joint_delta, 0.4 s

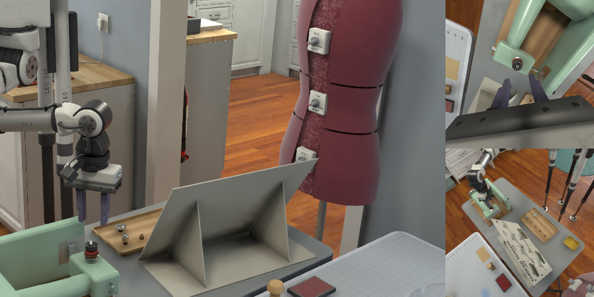R joints 39 85 -82 96 86 -98 -88, 764 78 208, -1 0 -100, -57 -82 0, 38. Torso joints 667. Base. Camera 2052 -250 901, -84 41 -37, 41 91 7

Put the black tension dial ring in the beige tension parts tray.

R500472461475463539475500 T496 B500500500
